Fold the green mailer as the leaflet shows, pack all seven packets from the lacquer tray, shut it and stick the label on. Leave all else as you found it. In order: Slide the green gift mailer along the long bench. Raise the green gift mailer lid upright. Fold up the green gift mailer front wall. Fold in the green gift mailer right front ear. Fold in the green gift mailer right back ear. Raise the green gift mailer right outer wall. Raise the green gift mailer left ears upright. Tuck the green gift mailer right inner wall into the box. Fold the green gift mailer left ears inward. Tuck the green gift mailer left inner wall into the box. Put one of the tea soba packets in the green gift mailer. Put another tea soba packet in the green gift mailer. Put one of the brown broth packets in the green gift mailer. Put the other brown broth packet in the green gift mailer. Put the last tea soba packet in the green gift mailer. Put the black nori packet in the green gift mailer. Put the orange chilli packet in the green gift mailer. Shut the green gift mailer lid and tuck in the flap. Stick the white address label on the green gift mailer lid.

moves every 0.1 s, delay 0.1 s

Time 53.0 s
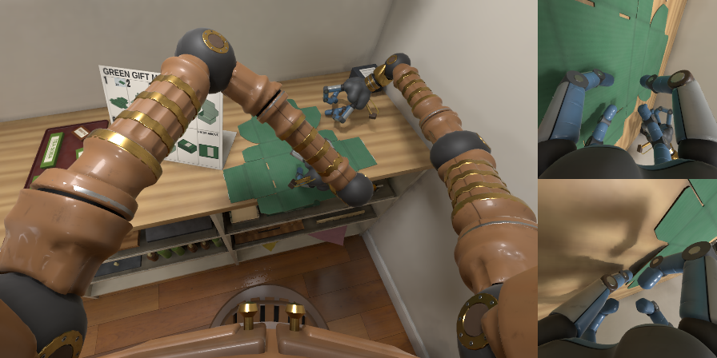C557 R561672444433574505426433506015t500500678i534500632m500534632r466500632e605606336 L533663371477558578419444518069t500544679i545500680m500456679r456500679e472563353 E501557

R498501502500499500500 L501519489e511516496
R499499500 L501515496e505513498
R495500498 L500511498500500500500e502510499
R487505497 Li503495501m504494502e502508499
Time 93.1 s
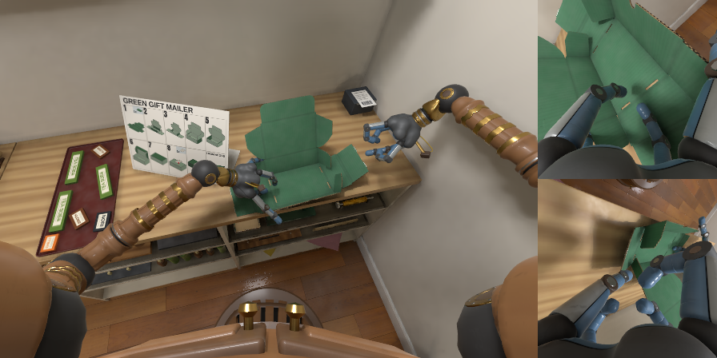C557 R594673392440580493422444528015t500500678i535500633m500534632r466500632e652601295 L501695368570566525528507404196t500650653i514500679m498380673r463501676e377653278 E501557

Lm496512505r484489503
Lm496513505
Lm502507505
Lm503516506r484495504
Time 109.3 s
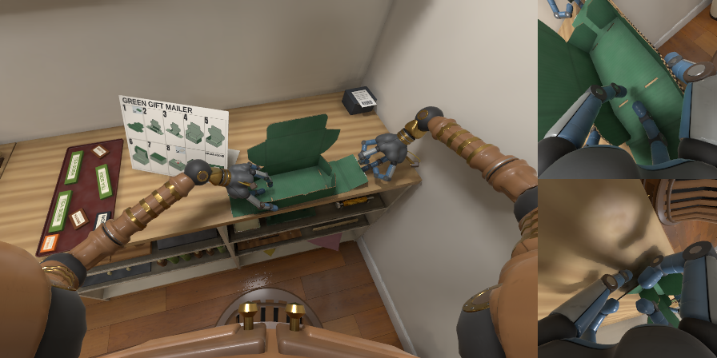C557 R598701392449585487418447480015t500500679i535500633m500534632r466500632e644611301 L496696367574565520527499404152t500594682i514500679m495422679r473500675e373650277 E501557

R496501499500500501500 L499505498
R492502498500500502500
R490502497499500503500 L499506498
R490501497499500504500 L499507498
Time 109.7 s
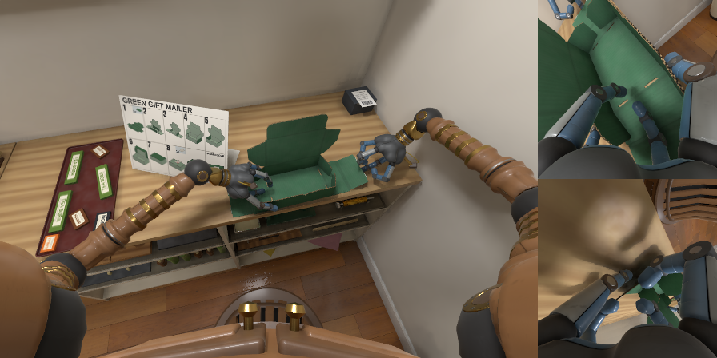C557 R596702391446583487419445480015t500500679i535500633m500534632r466500632e643613301 L496696367574565520527499404152t500594682i514500679m496423678r474500675e373650277 E501557

R487501497499500505500
R485499496498501506500 Lm504503500r488500503
R489493497493506506500 Lm507505501
R494485497488513506500 Lm509508501r485499505
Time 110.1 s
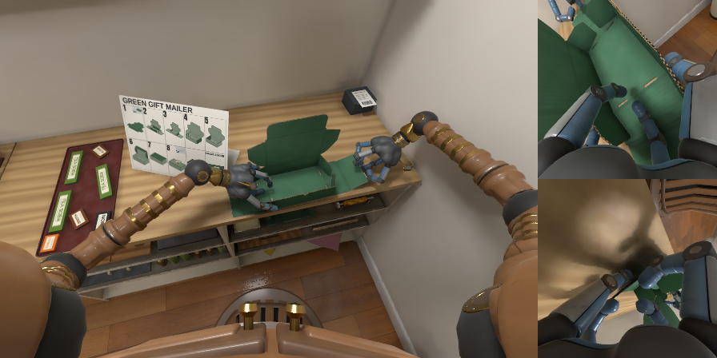C557 R591701390439578485423437486015t500500679i535500633m500534632r466500632e641616301 L496697367573565520528499404153t500594682i514500679m499422679r476500673e373650277 E501557

R494479496481522505500e502497500 Lm510512501r485499506
R492477493475528504500e506496495 Lm509514500r485498506
R491479493475526503500t500501500 Lm507516500r485497506
R492484494478521503500 Lm505516500r485496506
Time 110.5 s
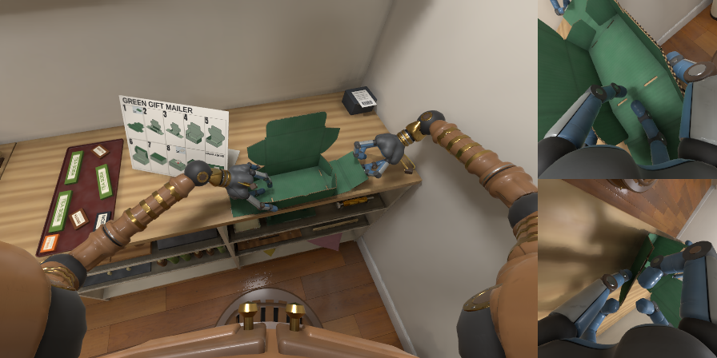C557 R588692388429569485431437535016t500498679i535500633m500534632r466500632e643615298 L496697367573565520528498404155t500596681i514500679m502422679r478501673e373650277 E501557

R492486494480518504500t500502499
R492488494480516504500e500500499
R491490494479516504500t500502499e499500501
R490491494478516505500t500502499e498502501
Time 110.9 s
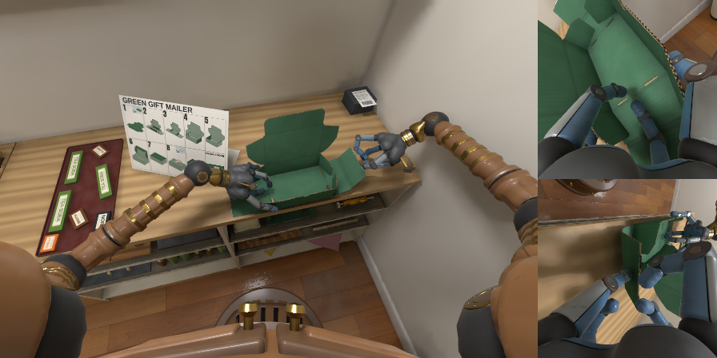C557 R584686386422560485448450569015t500499679i535500633m500534632r466500632e645615296 L496697367574565520528498404157t500597681i514500679m502421680r479500673e373650276 E501557

R488492493476516505500e497504501
R487493492476515505500e497505501 Lm496506499r487499505
R486494492476513505500 Lm494507499r485499506
R486496493476512506500 Lm492507499
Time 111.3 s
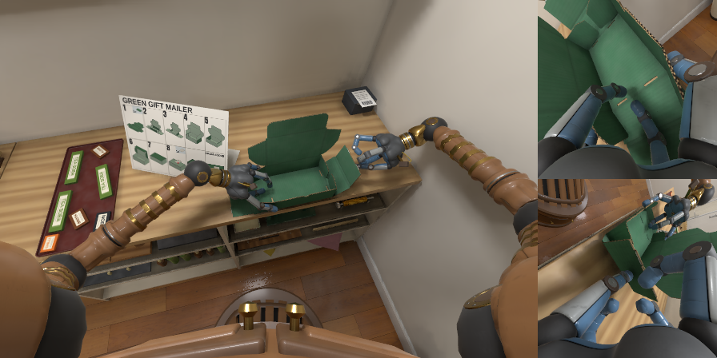C557 R579683383414549484470477593013t500502678i535500633m500534632r466500632e644617295 L496697367574565520528499404154t500596681i514500679m501422679r478500673e373650277 E501557

R485497494476511506500 Lm493508499r485499506
R483498494477510505500t500499501e494506504 Lm495510499r485498506
R477498493480508503500t500498501 Lm498511499
R474498492484506502500
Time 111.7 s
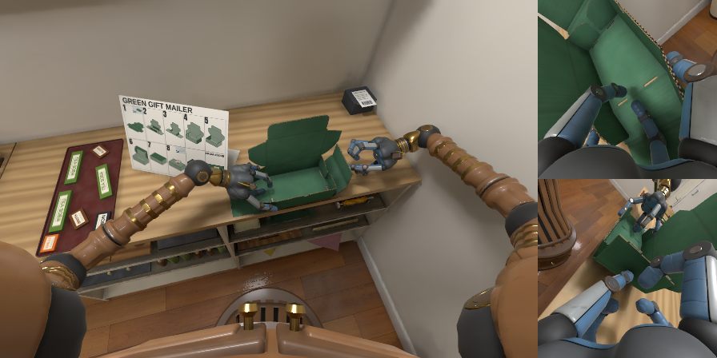C557 R571682380409537483485509598013t500502678i535500633m500534632r466500632e642619295 L496697367573565520527499404152t500595681i514500679m496424679r477501674e373650277 E501557

R482498494491503501500
Rt500498501
Rt500497501
hold
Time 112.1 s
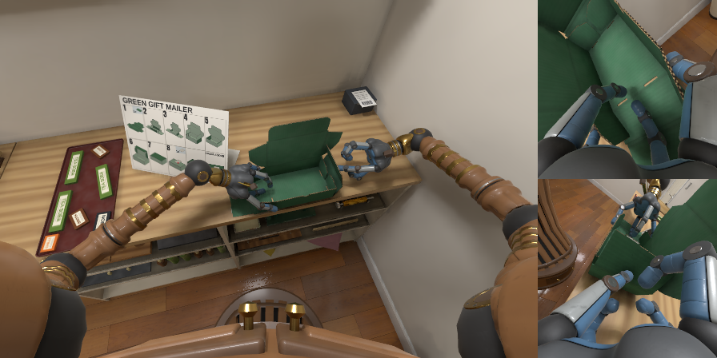C557 R567681379408534482488517598014t500501678i535500633m500534632r466500632e642621294 L496697367573565520527499404152t500595681i514500679m497424678r477501674e373650277 E501557

Rt500497502
Rt500498501 Lm500491500r489499503
Rt500498501 Lm500486500
Rt500498501 Lm500484499r488498503
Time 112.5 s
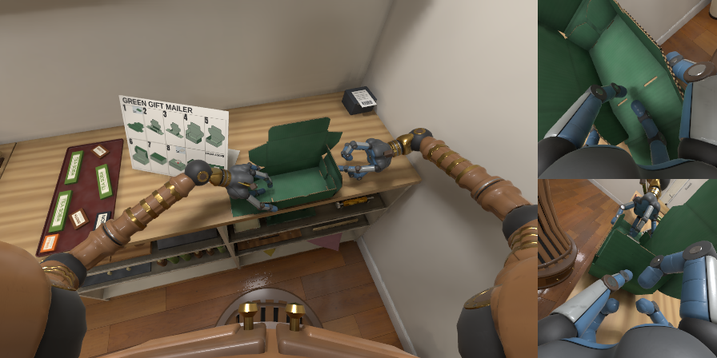C557 R567681379408534482487517598015t500500679i535500633m500534632r466500632e642621294 L496697367573565520527499404155t500595681i514500679m497420679r477500674e373650277 E501557

Lm500486498r487499505
Lm500495498r485499506
Lm500505500
hold
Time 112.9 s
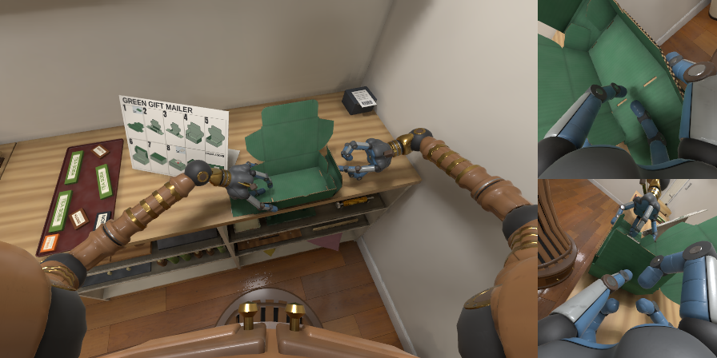C557 R567681379408534482487517598015t500499679i535500633m500534632r466500632e642621294 L496697367573565520527499404170t500595681i514500679m497406677r478500673e373650277 E501557

Rt500499501
hold
hold
Lm505516502r487500505
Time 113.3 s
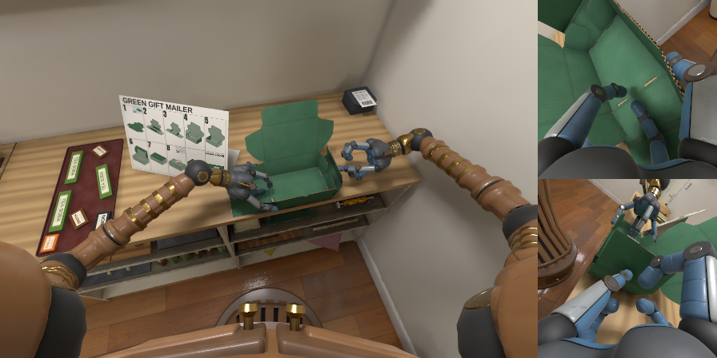C557 R567681379408534482487517598015t500500679i535500633m500534632r466500632e642621294 L496697367573565520527499404166t500595681i514500679m496409677r478500673e373650277 E501557

Rt500498501 Lm506516501r485501505
Lm505514501r485501506
Lt500496501m503509501r485500506
Lt500495501m503505501r485499506
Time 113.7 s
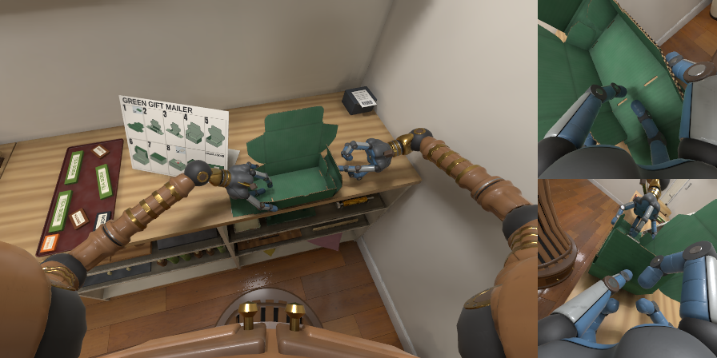C557 R567681379408534482487517598015t500500679i535500633m500534632r466500632e642621294 L496697367573565520528499404157t500595681i514500679m499418678r478501673e373650277 E501557

Lm502505500r485498506
hold
hold
Rt500498500
hold
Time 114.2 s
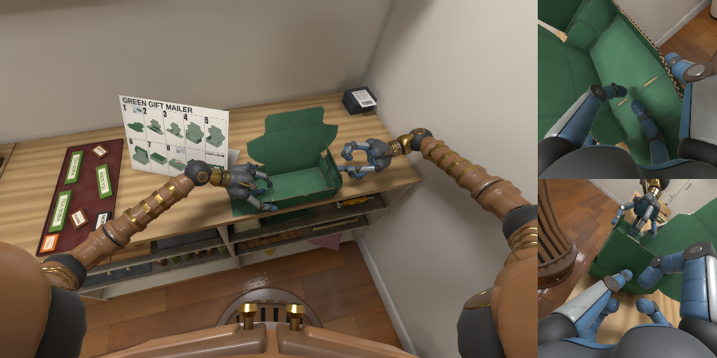C557 R567681379408534482487517598015t500500679i535500633m500534632r466500632e642621294 L496697367573565520528499404156t500593682i514500679m499418678r478500674e373650277 E501557

Rt500499500
hold
R496499498
R486498493503501503500t500501500 L500505499
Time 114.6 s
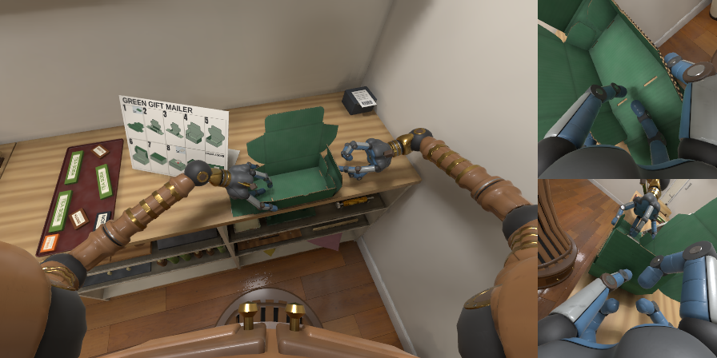C557 R567681379408534482487517598016t500499679i535500633m500534632r466500632e642621294 L496697367573565520528499404156t500593682i514500679m499418678r478500674e373650277 E501557

R475498488506501505500e500513485
R472498488507502500500 L501506499
R473498491506502493500t500498501
R473500492505504485500
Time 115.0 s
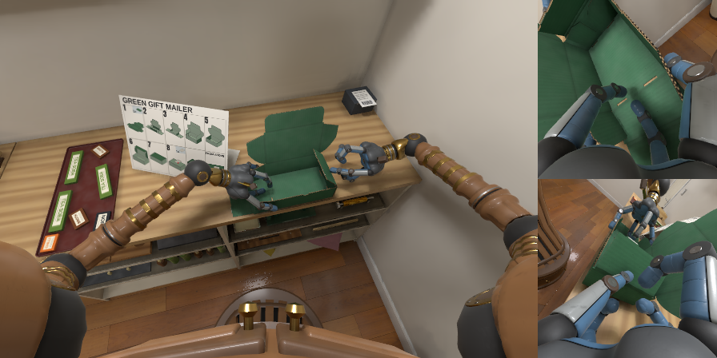C557 R559680376407533486489510599012t500503677i535500633m500534632r466500632e643624288 L496697367573565520528498404156t500593682i514500679m499418678r478500674e373650277 E501557

R474503493505506478500t500495503e521468498
R483505495505506476500t500495503e521458506
R492507497505505477500e516455514
R496509499505506478500e511452521
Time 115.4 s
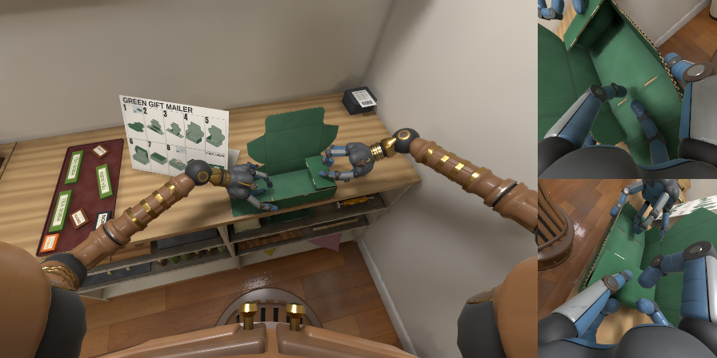C557 R549683374422562497499504600015t500500679i535500633m500534632r466500632e653607289 L496697367573565520528498404155t500593682i514500679m500418678r478500674e373650278 E501557

R496510499504506477500e505447530
R498509500504506476500
R500508500505505476500
R501508500505505476500
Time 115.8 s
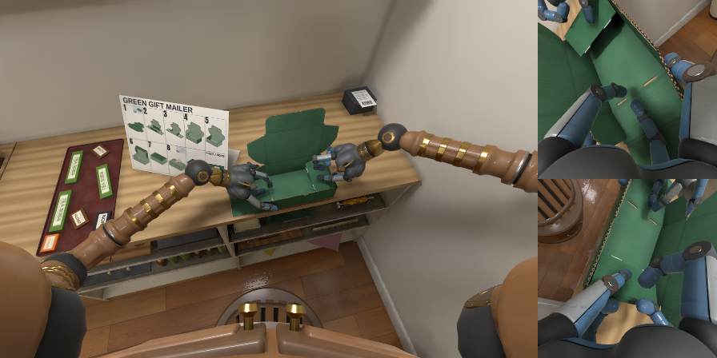C557 R549688374448585507507496600016t500498680i535500633m500534632r466500632e652584304 L496697367573565520528498404155t500593682i514500679m500419678r478500674e373650278 E501557

R502509501506506476500t500499500
R504508503508506476500t500500499
R505508504510506476500t500501499
R506510505512506477500
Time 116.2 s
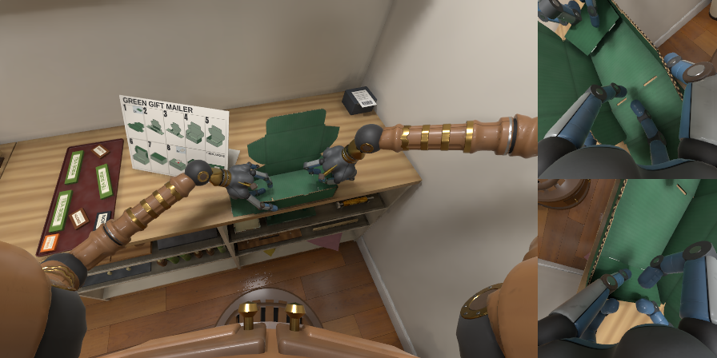C557 R552692375481596519512483598018t500497680i535500633m500534632r466500632e643574319 L496697367573565520528498404155t500593682i514500679m500419678r479500674e374650278 E501557

R506514505513507479500t500501500e470514528
R506513505510506483500t500501500e474514523
R506512505507504488500t500502499
R507510505505503492500t500504498
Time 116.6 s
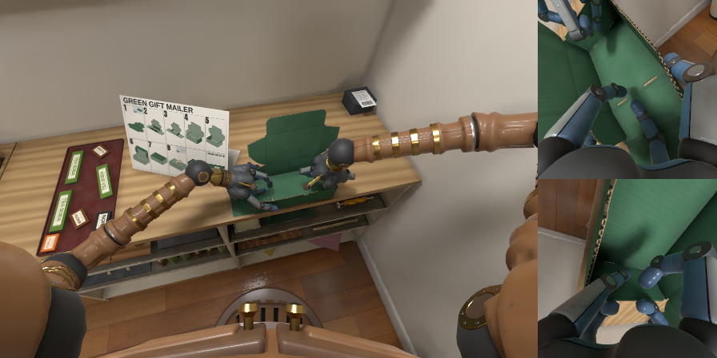C557 R554696377507594533513466593018t500497680i535500633m500534632r465501629e635577327 L497698368573565520528499404154t500593682i514500679m500419678r479500674e374651278 E501557

R509507506504503494500r502497503
R510504506t500505498 Lr489501503
R511501505502502497500t500507497r503496503
R511498504t500508496r504496503
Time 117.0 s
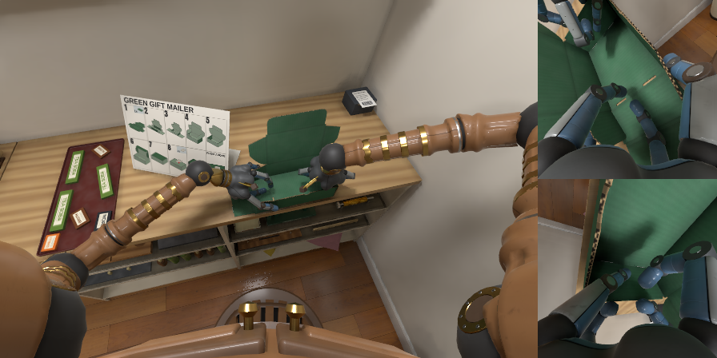C557 R555695378514592537512461591019t500495681i535500633m500534632r462502630e632579329 L497698368574564520527499404154t500592682i514500679m501418678r481500672e375651278 E501557

R509496502r504496504 Lm498505500r485500506
R506495500r504497503 Lr485499506
R505495500t500510494r504498502
Rt500510494 Lr485498506
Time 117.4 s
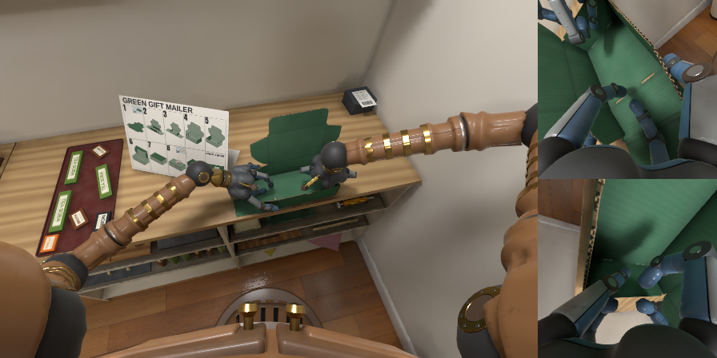C557 R556694378515591538513460591019t500496681i535500633m500534632r466499634e632577328 L497698367574564520527499404152t500591682i514500679m501420678r483501671e374651277 E501557

R504499500r501499500
Rt500508495 Lr487500506
Rr499500500 Lr485500507
Rr499501500
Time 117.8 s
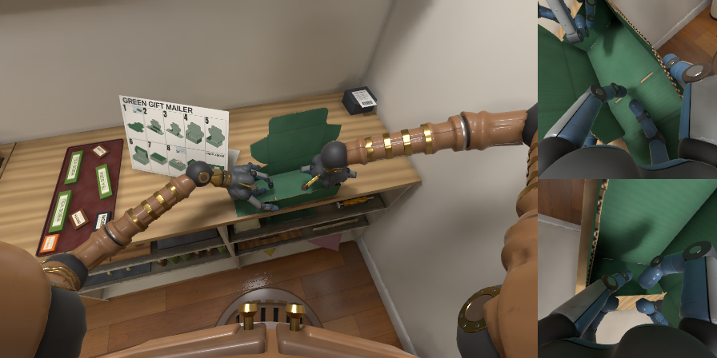C557 R556693378516591538513460591014t500501678i535500633m500534632r468498634e632577328 L497698367574564520527499404152t500591682i514500679m501420678r483500671e374651277 E501557

R505502502e498498502 Lr485499507
R506506503r499501498
R506511503t500505497r499501498 Lr485498506
R505517502500500500500t500504498r499500499 Lr485498506
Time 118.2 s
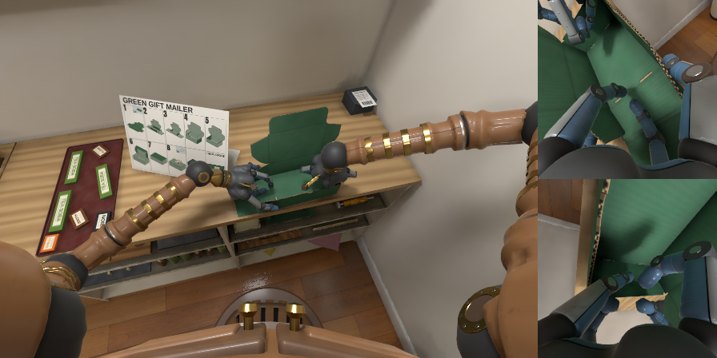C557 R557694379516591538512460591011t500503676i535500633m500534632r466500632e632577329 L497698367574564520527499404151t500590682i514500679m500420678r482500672e374651277 E501557

R507517503
R509516504r501497502 L499504500
R511513504t500497502r502497502
R511509504r503497504
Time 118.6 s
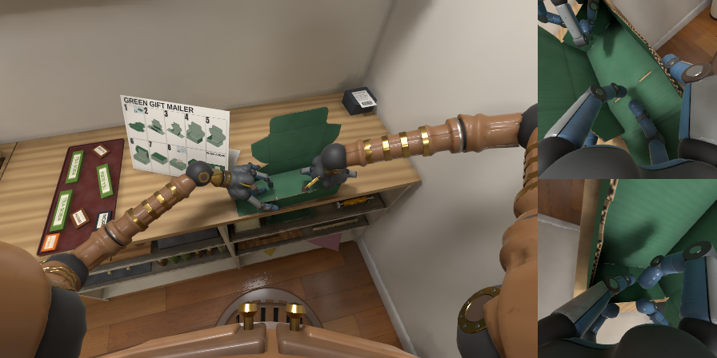C557 R557696380515591538511460591007t500508674i535500633m500534632r464503625e633579329 L498698368574564520527499404151t500590682i514500679m500420678r482499672e375651278 E501557

R512506505t500495503r503496505
R513504505t500494504r503496506
R512504503t500492505r503496506e501499499
Rt500492504r503496506 Lm500505500r488501504
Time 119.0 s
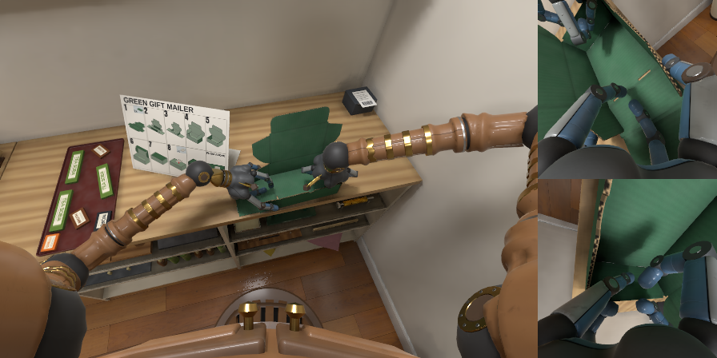C557 R558695380515591539511460591011t500504677i535500633m500534632r465500628e633577328 L497698368574564520527499404150t500590682i514500679m500421678r483499672e374651278 E501557

Rt500494503r503497506 Lm502508500r487502505
Rt500494503r503498507 Lm503510500r486502506
Rt500493504r503498508 Lr485502507
hold
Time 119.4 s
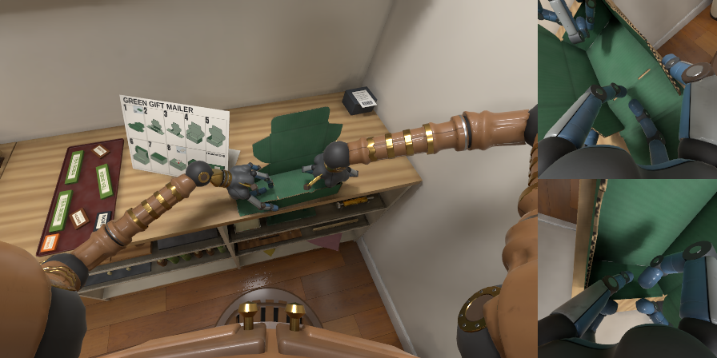C557 R558695380515591539511460591013t500502678i535500633m500534632r465499629e633577328 L497698368574564520527499404146t500590682i514500679m502425678r483500671e375651277 E501557

Rt500493504r502499509
hold
Rt500492504r501500510 Lt500508498m500495500r488499504
R508509500t500496502 Lt500512498m500491501
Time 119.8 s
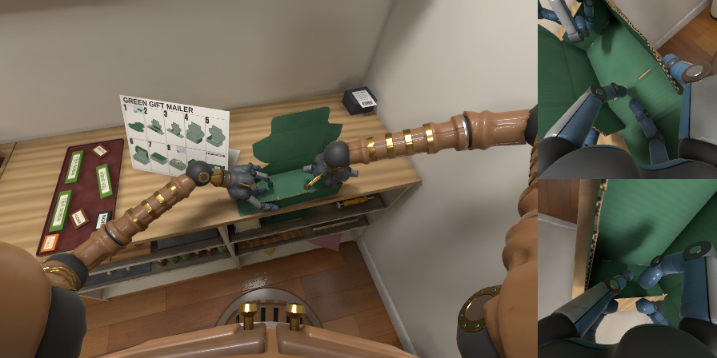C557 R558694381515591539511459591014t500501679i535500633m500534632r466499630e633576328 L497698368574564520527499404146t500590682i514500679m502425678r483500672e375651278 E501557

Rr501500510 Lt500513498m499484499r487499506
Rt500495502r500500510 Lt500510498m500484498r486500507
Rr500500510 Lt500510498m500487499
Rt500493503 Lt500509498m500494501r485502507
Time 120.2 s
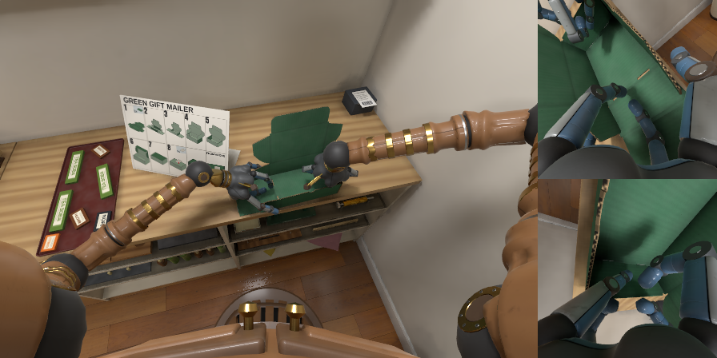C557 R558694381515591539512459591015t500500679i535500633m500534632r467499631e633576329 L497698368574564520527499404182t500608679i514500679m501406677r483499672e375651278 E501557

Rt500494502r499500510 Lt500508498r485503507
Lt500509497m500498501r486504506
Lt500509496m500496500r486504505
Rt500493503r498499509 Lt500509496m500496500r487504505
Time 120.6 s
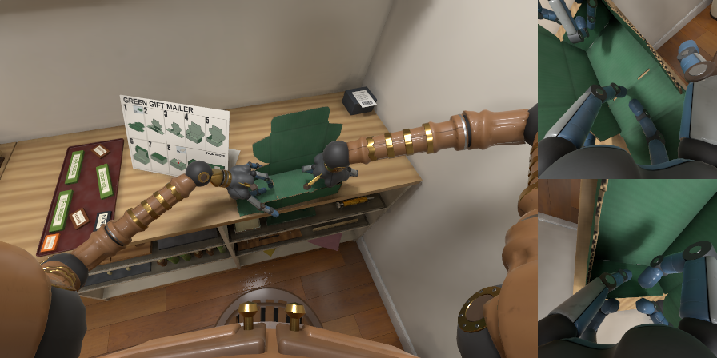C557 R559694381516591539512459591016t500498679i535500633m500534632r467500632e633576329 L497698368574564520527499404196t500620676i514500679m501402679r483500673e374651278 E501557

Rt500493504 Lt500508496m500496500r488504504
Rt500493504r497499510 Lt500507496m500496500
Lt500508495m500496500r488503504
Rt500497502 Lt500507496m500495500
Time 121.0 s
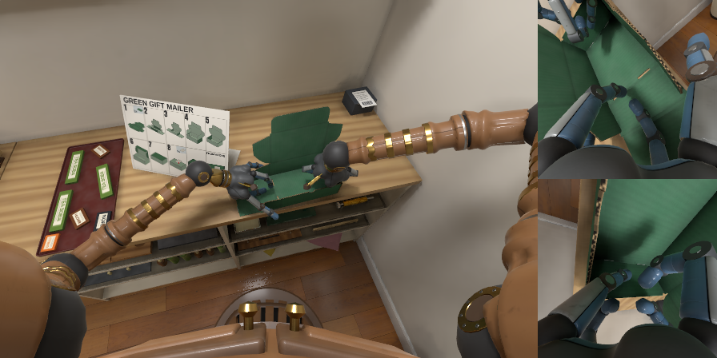C557 R559694381516591539512459591017t500498679i535500633m500534632r467500632e633576329 L497698368574564520527499404196t500630670i514500679m501396679r484501672e375651278 E501557

R506508501500500500500t500497502r496499509 L499498497m500495499r487502505
R505506502 L496492495499499501500m500495499r486501506
R504504503500499500500t500497502 L489488493t500499501m500495499r485499507
R501502503t500498501r496498507 L481488492500499501500m500496499r486497505
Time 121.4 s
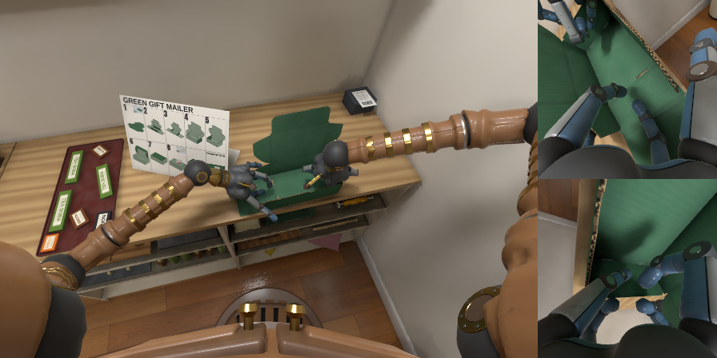C557 R559694381517591539511459591019t500496681i535500633m500534632r465501635e632576329 L494695366573565520528499404196t500634668i514500679m501390678r471502677e372650276 E501557

R499500502500499501500t500500501r497498507 L475487491501500501500t500493504m499497499r490498501
R498499501t500502499r498498504 L473487490501501502500t500489506m499498500r492499500
R499499501500499501500t500504498r499499503 L477485488504506506500t500490505m499498500r492500500
R499501500t500505498r500500501 L483482487509513511500r491500501
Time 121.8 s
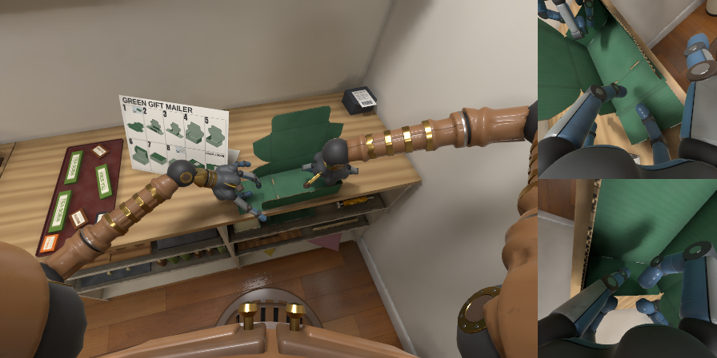C557 R558693381516591539510460591019t500495681i535500633m500534632r463499638e632575329 L484690362571567521527501404196t500625673i514500679m500386677r461500678e366646271 E501557

Rt500504498r501500499 L488479486514519517500
L491478485518523521500
Rt500501499r502500498 L494480486518523520500
Rt500502499r502500498 L495484489516521517500e488465533
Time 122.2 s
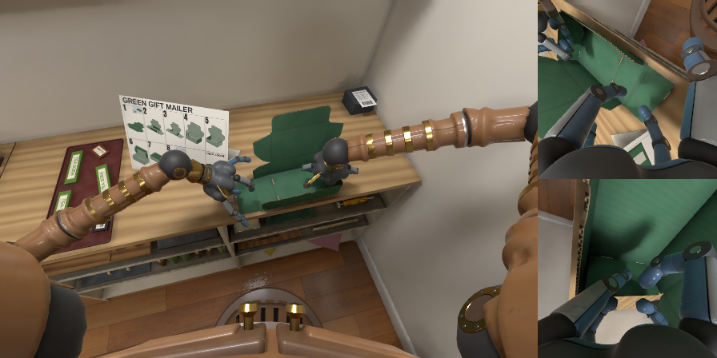C557 R558693381515591539510460591016t500499679i535500633m500534632r463500637e632575328 L478681355556581519490530405196t500621674i514500679m500386677r453500679e354629282 E501557

Rt500503499r503500497 L497490492510514511500
Rr502500497 L499495496
Rt500501500r502500499
Rt500506496r501500499 L500500499500500500500
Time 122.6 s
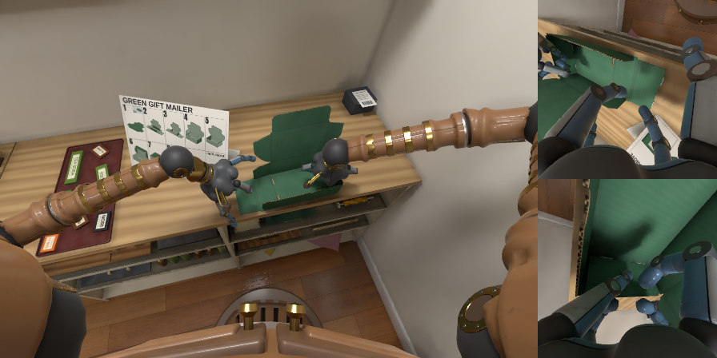C557 R557693381515591539510460591013t500502678i535500633m500534632r466500634e632575328 L477678354550584520475536410196t500621674i514500679m500386677r453500679e352623287 E501557

Rt500499500r500500498
Rt500503497
Rt500498501r500500498
Rt500496502 L501500499
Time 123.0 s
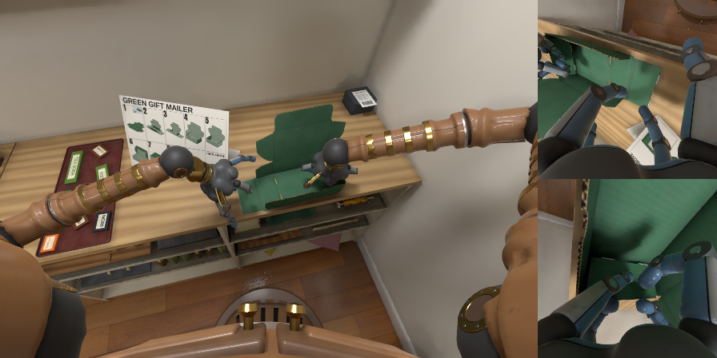C557 R558693381515591539510460591011t500504676i535500633m500534632r466500632e632575328 L477679354550584520475536410196t500621674i514500679m500386677r453500679e352623287 E501557

Rt500495503
Rt500495503 L501500499
Rt500496502
hold
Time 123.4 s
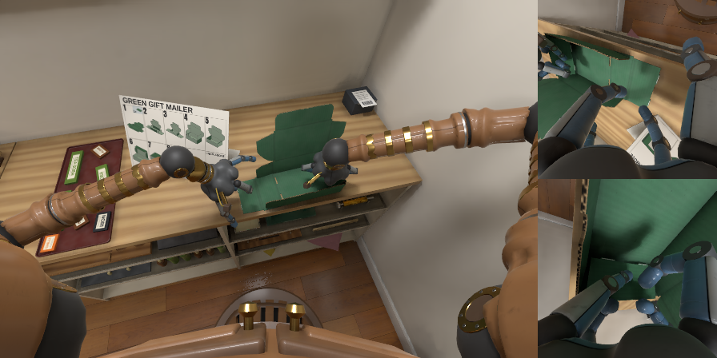C557 R558693381515591539510460591015t500500679i535500633m500534632r466500632e632576328 L477679354550584520475536410196t500621674i514500679m500386677r453500679e352623287 E501557

Rt500497501r500500501
Lt500498502i501500500m500501501
Rt500498501 Lt500471513i503499503m500515507r504500502
Lt500429517i509497507m499541513r507499508
Lt500395504i509496507m499567512r512497509
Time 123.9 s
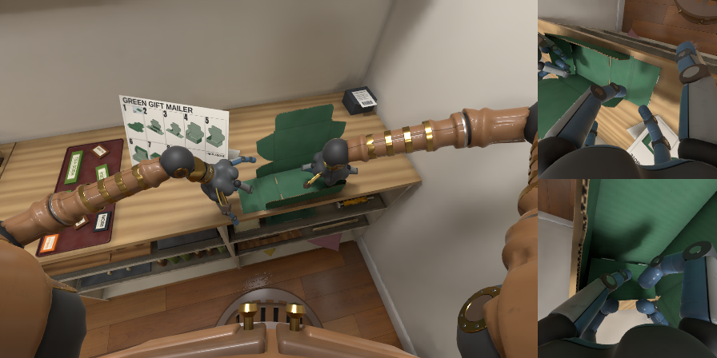C557 R558693381515591539510460591017t500498679i535500633m500534632r466500632e632576328 L477679354550584520475536410169t500589688i519499683m500401684r455499683e352623287 E501557

Rt500500501 Lt500382472i512496506m499563506r512497506
Rt500501500r500499500 Lt500422470m500541501r510498502
Lm500517499r506499500
Lt500488491m500511498r505500499
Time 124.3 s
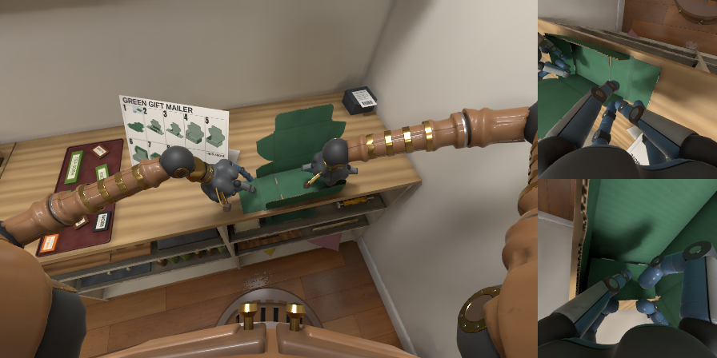C557 R558693381515591539510460591016t500499680i535500633m500534632r466500632e632576328 L477679354550584520475536410000t500475663i530495689m499461691r466496689e352623287 E501557

Rt500499500 Lt500501500i495501495m500510494r507501494
Rt500500499 Lt500514510i496503479m500511478r507502478
Rt500501499 Lt500518513i497505457m501503455r503503456
Lt500521513i507504452m501495450r492503456
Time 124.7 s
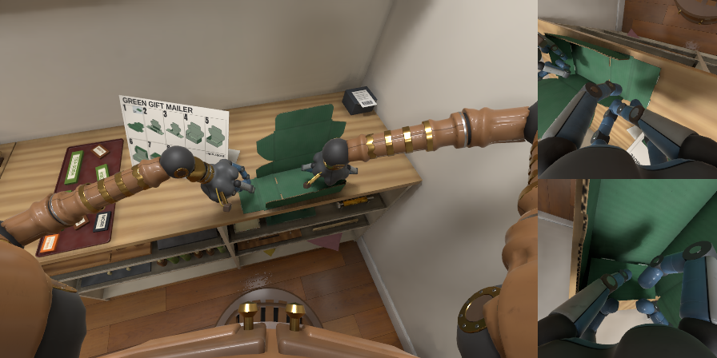C557 R558693381515591538510460591016t500499679i535500633m500534632r466500632e632575328 L477679354550584520475536410000t500479665i520498666m499468673r479498665e352623287 E501557

Li513502470m501502461r488502468
Rt500502499 Lt500511506i510501489m500496487r489500486
Li506500497m500496496r494500494
Li503500496m500497497
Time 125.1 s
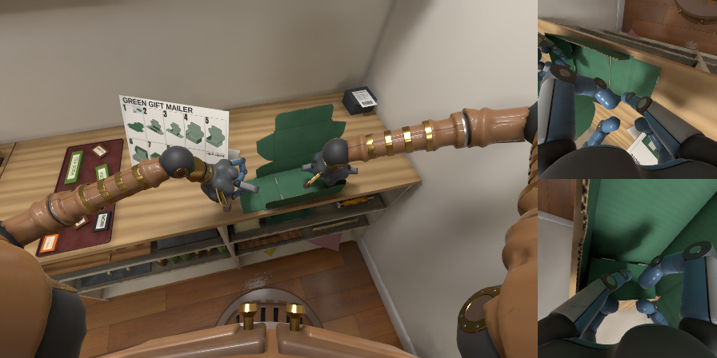C557 R558693381515591538510460591015t500500678i535500633m500534632r466500632e632575328 L477679354550584520475536410013t500499678i532500635m500468635r467500633e352623287 E501557

Rt500501500 L501500500501503502500
Rr500499501 L503504504503511506500
L505509509505520510500
L507513512507528513500
